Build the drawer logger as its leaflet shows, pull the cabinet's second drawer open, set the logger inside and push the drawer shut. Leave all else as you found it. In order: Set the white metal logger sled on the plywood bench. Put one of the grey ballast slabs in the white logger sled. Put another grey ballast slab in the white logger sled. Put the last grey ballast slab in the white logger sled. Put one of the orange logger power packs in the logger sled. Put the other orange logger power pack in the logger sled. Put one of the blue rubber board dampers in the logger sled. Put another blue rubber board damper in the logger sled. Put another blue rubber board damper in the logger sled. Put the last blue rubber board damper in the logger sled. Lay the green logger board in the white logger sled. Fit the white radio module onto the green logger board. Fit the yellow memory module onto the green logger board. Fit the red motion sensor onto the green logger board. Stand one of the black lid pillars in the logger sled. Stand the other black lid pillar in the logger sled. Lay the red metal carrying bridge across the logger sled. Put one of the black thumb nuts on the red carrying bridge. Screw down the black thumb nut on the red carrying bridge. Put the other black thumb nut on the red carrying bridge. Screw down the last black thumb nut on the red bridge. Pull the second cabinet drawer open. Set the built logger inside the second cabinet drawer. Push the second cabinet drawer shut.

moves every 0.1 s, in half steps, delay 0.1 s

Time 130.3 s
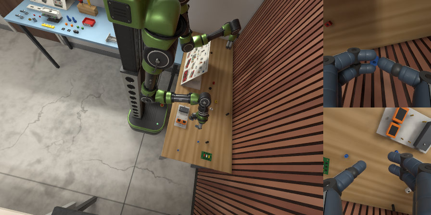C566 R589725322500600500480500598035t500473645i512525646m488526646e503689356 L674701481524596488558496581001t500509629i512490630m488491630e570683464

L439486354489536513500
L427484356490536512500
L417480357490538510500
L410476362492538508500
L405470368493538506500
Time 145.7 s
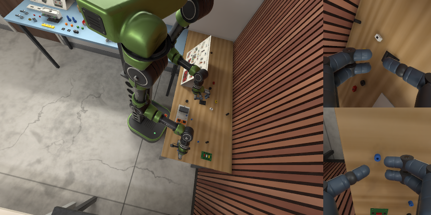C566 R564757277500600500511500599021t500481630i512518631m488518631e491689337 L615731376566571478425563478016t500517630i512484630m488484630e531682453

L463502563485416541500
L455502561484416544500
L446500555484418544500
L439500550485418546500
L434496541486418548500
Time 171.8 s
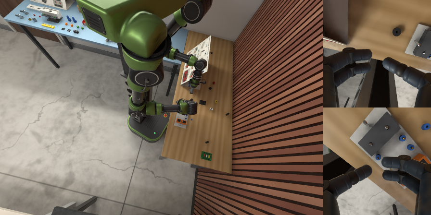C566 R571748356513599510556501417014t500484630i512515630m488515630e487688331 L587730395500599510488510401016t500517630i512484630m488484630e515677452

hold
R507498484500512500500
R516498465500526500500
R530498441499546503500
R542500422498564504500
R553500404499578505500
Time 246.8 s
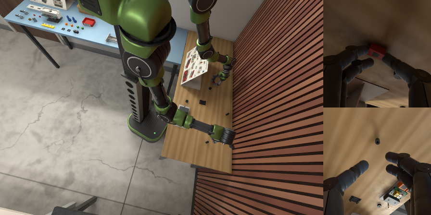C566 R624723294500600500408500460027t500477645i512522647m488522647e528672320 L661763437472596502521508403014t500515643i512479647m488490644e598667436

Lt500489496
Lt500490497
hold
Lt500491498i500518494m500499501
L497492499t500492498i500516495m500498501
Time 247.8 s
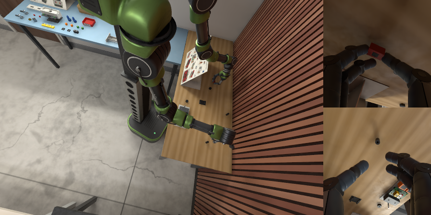C566 R624723294500600500408500460027t500477645i512522647m488522647e528672320 L661758437472596502521508403014t500516644i512479647m488491644e594668436

L497486499t500494498
hold
hold
hold
L495482484502502499500
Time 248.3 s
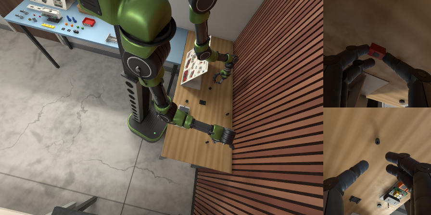C566 R624723294500600500408500460027t500477645i512522647m488522647e528672320 L661756437472596502521508403015t500517645i512480647m488490644e594669436

L494462466503502501500
L488432440504504500500
L482408418507504500500
L472390401507504500500
L463384390507504500500t500494498
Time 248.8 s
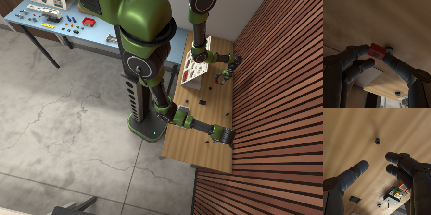C566 R624723294500600500408500460027t500477645i512522647m488522647e528672320 L659745428472596506519511403015t500517645i512480647m488490644e588671432

L454388378507504500500
L448400371505506501500
L436430359505506501500
L426462353505506501500
L412484354504506500500
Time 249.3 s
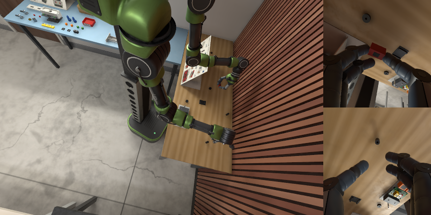C566 R624723294500600500408500460027t500477645i512522647m488522647e528672320 L649726399473595512515517403015t500517645i512480647m488490644e576675424

L402494360503506498500
L391496369501506497500
L382494377499506498500
L372490385496506498500
L363486393495506499500
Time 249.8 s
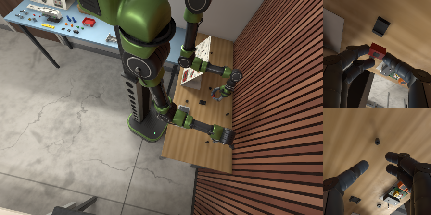C566 R624723293500600500408500460027t500477645i512522647m488522647e528672320 L628724373475596515511519402015t500517645i512480647m488490644e564676423

L355484402495506499500
L350488414494506501500
L351510427492506502500
L353540440490506503500
L359572453490506503500
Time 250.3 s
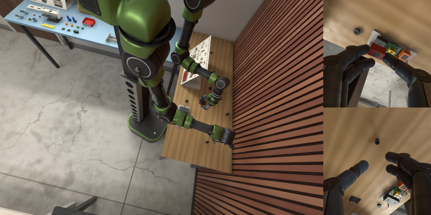C566 R624723293500600500408500460027t500477645i512522647m488522647e528672320 L602723357476596514507516402015t500517645i512480647m488490644e555677428

L366594461489506504500
L377604472490506506500
L389604481491506505500
L415590489493504504500
L441572495495502503500
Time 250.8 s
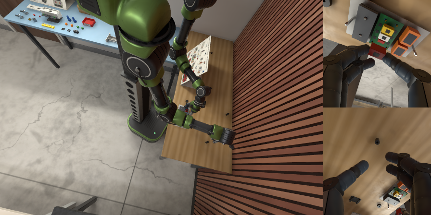C566 R624723293500600500408500460027t500477645i512522647m488522647e528672320 L577742349474596510502511401015t500517645i512480647m488490644e551676437

L468544498
hold
L494508501
hold
hold
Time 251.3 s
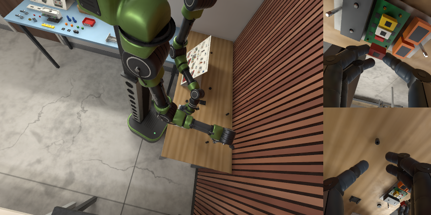C566 R624723293500600500408500460027t500477645i512522647m488522647e528672320 L571749349473596508502509400015t500517645i512480647m488490644e551676439

hold
L499514498504498502500
L501530497507494505500
L501538497507494505500
L501538497
L500526500
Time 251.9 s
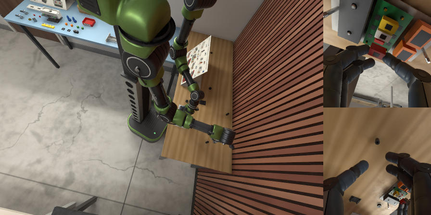C566 R624723293500600500408500460027t500477645i512522647m488522647e528672320 L571753349471595511504512401015t500517645i512480647m488490644e552676436

hold
L498504501
hold
hold
hold
L498504501502500499500
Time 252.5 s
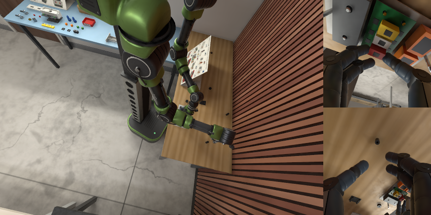C566 R624723293500600500408500460027t500477645i512522647m488522647e528672320 L571756348471595511504513401015t500517645i512480647m488490644e552676435

L497508499
L497508499501500497500
Li500513495
hold
hold
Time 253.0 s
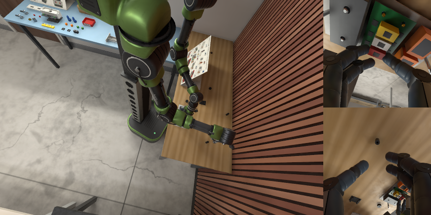C566 R624723293500600500408500460027t500477645i512522647m488522647e528672320 L571757348472595511504513401015t500517645i512481647m488490644e553676435

hold
hold
L497500502t500495499i500510497m500501500
Lt500498500i500504499m500501500
Lt500501500i500499500m500499500
L498498501t500502499i500498500m500497500
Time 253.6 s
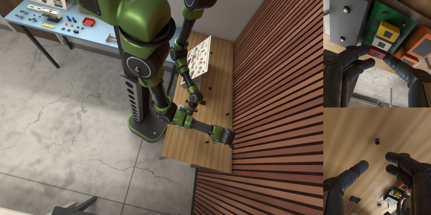C566 R624723293500600500408500460027t500477645i512522647m488522647e528672320 L571757348472595511504513401015t500518646i512481647m488490644e553676435

Lt500503499i500497500m500495500
Lt500504500i500496500m500495501
Li500497500m500495501
Li500500499m500494501
L498498501m500494501
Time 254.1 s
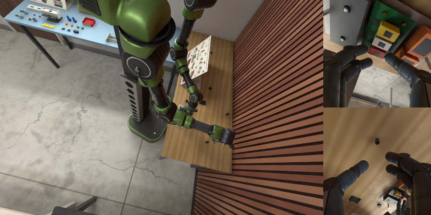C566 R624723293500600500408500460027t500477645i512522647m488522647e528672320 L571757348472595511504513401025t500522645i512476647m488485645e553676435

L498486501t500501500i500501500m500495501
L499476503500504500500t500496500i500503500m500501501
L498468501497516499500i500504500m500502501
L500468500495532499500t500495500i500505500m500503501
L500476500490550499500t500495500i500504500m500504500
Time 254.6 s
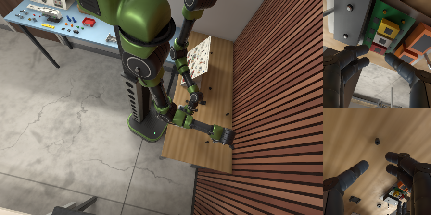C566 R624723293500600500408500460027t500477645i512522647m488522647e528672320 L571754349473595512500513401022t500520645i512480646m488481646e552676436

L500486500487566498500t500495500i500504500m500504500
L498494501486578496500t500495500i500504500m500505500
L498496501485582497500t500495500i500504500m500504500
L498498501485584497500t500495500i500504500m500505500
L500498500485584497500t500495500i500504500m500505500
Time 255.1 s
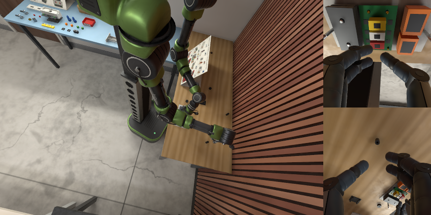C566 R624723293500600500408500460027t500477645i512522647m488522647e528672320 L571752349480597515460506409010t500513645i512485646m488487646e554677433

L498498501485584497500t500495500i500504500m500505500
L498498501485584497500t500495500i500505500m500505500
L498498501485584497500i500505500m500505500
L499498503485584497500i500505500
L499498503485584497500i500505500
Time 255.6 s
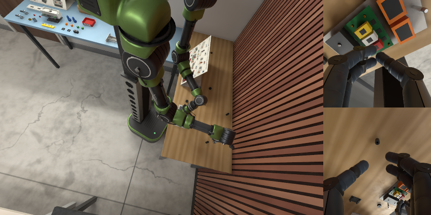C566 R624723293500600500408500460027t500477645i512522647m488522647e528672320 L572751349491599513416499446000t500506645i512491647m488494647e556677427

L499498503485582497500t500495498i500503499m500504499
L499498503485582497500t500489495i500507497m500508496
L499498503485580497500t500486493i500509495m500511495
L500498504487568498500t500487493i500509495m500511495
L500498504492554498500t500488493i500509495m500511495
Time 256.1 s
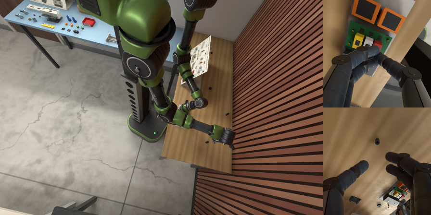C566 R624723293500600500408500460027t500477645i512522647m488522647e528672320 L572751349499600503400498507000t500502644i512496646m488496646e558677423

L499498503495534499500t500487492i500510495m500512494
Lt500486492i500510495
Li500511494m500513493
Lt500486492
Li500511495
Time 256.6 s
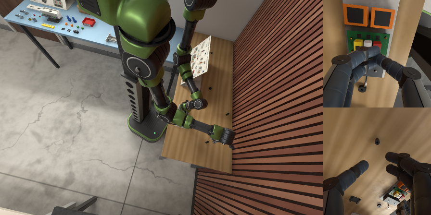C566 R624723293500600500408500460027t500477645i512522647m488522647e528672320 L572751349500600500403500526000t500501643i512496645m488497646e558677423

hold
L497504502t500483489i500514493m500516492
L494516501t500482489
L494524501m500516491
L497526502t500482489
L498524501
L498522501
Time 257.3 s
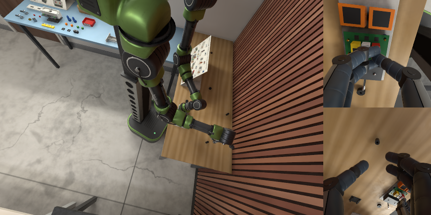C566 R624723293500600500408500460027t500477645i512522647m488522647e528672320 L572754349500600500403500526000t500500643i512497645m488498645e558677422

L498516501
Li500514493m500515492
L498506501
L498494501
L498478501t500487492i500510495m500511495
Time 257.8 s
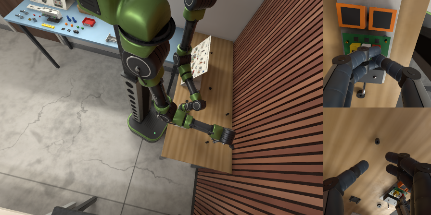C566 R624723294500600500409500460027t500477645i512522647m488522647e528672320 L572756349500600500403500526000t500500643i512498644m488499644e558676421

L497462499t500503498i500496499m500496499
L497450499t500519502i500486501m500483501
R498498504 L497452502t500525503i500480502m500477501
L498462504t500524503i500479502m500480502
L499476503i500486501m500487501
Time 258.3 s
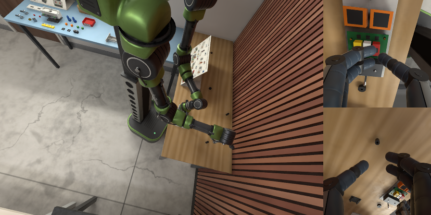C566 R624723293500600500408500460027t500477645i512522647m488522647e528672320 L572748349500600500403500526020t500519645i512483646m488481646e558677423

hold
L500496500
Lm500498500
hold
L495500503t500505500i500495500m500495500
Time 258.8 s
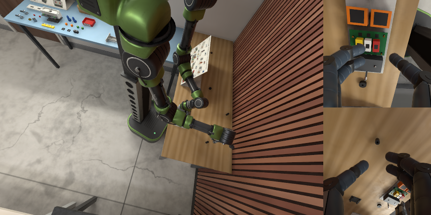C566 R624724293500600500408500460027t500477645i512522647m488522647e528672320 L572746349500600500403500526039t500529645i512472646m488472646e558677423

L480508509t500513500i500487500m500487500
L461518516t500518500i500482500m500483500
L445530521m500486500
L439534522499502498500
L452534517
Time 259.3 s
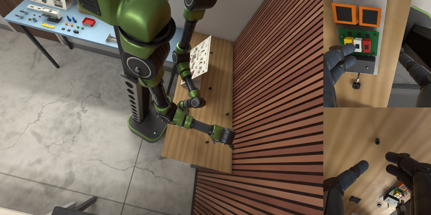C566 R624723293500600500408500460027t500477645i512522647m488522647e528672320 L566750351500600500403500526073t500546645i512456647m488456647e557677426

L469532511
L487528505
L493524504
L497520502
L498518501
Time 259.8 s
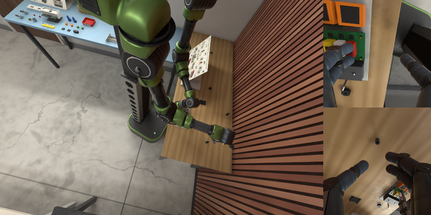C566 R624723293500600500408500460027t500477645i512522647m488522647e528672320 L561755352501600500404501526076t500547645i512454646m488454646e556677428

hold
Li500500501
hold
hold
L499504503m500500502
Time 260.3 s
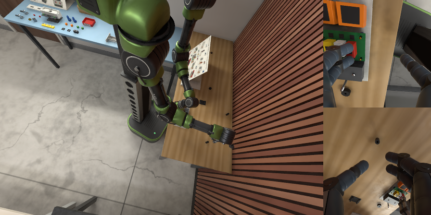C566 R624723294500600500409500460027t500477645i512522647m488522647e528672320 L561756352503600499403503526076t500547645i512454646m488454646e556677429

L499496503m500499502
L499488503i500499502
L498482501
L498484501i500501500
Li500501499m500500499
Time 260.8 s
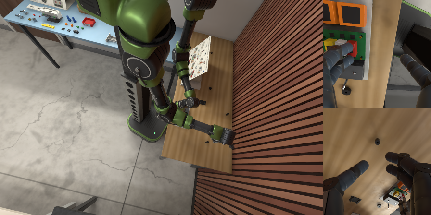C566 R624724293500600500408500460027t500477645i512522647m488522647e528672320 L561754352501600500404501526077t500547645i512453648m488453648e556677429

Lm500501499
hold
L498498501
hold
L506500499
L519502496
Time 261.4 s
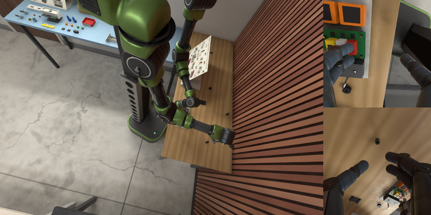C566 R624723293500600500408500460027t500477645i512522647m488522647e528672320 L561753352500600500404500526076t500547645i512454647m488454647e556677429

L526506494
L525510495
L517514497
L509516499
L503516501
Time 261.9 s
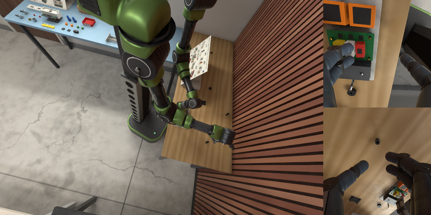C566 R624723293500600500408500460027t500477645i512522647m488522647e528672320 L565755351500600500404500526076t500547645i512455646m488455646e556677426

L500516500
L498518501
Li500498501
Lm500499501
hold
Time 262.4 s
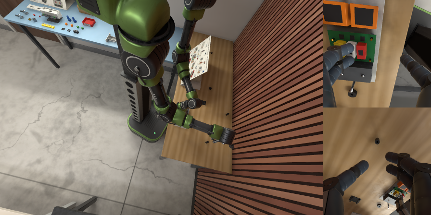C566 R624723294500600500409500460027t500477645i512522647m488522647e528672320 L566756351503600499403503526076t500547645i512455646m488454646e556677426

hold
L498502504i500497501
L499492503i500497502
L509486499i500496502m500499501
L520484495i500498501
L524490493
